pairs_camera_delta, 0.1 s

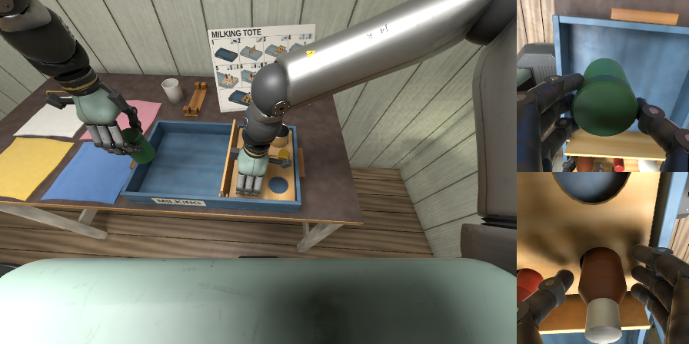R -31 21 551, -17 51 84, -5 85 -53, 59, tips 0 -40 144, 23 36 146, 0 37 146, -23 37 146. L -326 -83 468, 0 53 85, 6 -85 53, 53, tips 0 37 144, 23 -27 147, 0 -33 146, -23 -22 146. Base. Head 0 58. Camera 1367, 0 -53 -85

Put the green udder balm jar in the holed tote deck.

R: position x=+2 y=-15 z=-25 rotation rx=+0.0 ry=+0.0 rz=+0.1 grip=-1 thumb thumb_x=+0 thumb_y=+0 thumb_z=+0 index index_x=+0 index_y=+0 index_z=+0 middle middle_x=+0 middle_y=+0 middle_z=+0 ring ring_x=+0 ring_y=+0 ring_z=+0 | L: position x=+13 y=-1 z=-7 rotation rx=+0.0 ry=+0.0 rz=+0.1 grip=-15 thumb thumb_x=+0 thumb_y=-33 thumb_z=-11 index index_x=+0 index_y=+20 index_z=-6 middle middle_x=+0 middle_y=+19 middle_z=-4 ring ring_x=+0 ring_y=+17 ring_z=-6 | base forward=+0 left=+0 turn_left=+0.0
